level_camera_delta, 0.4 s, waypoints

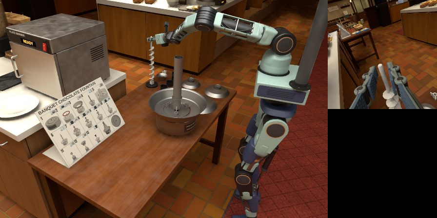R -75 575 1737, -56 31 77, 81 0 58, 24. Base. Camera 923, 1 54 84, 100 -1 0

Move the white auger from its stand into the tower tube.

R500500500500500500476 B500500500
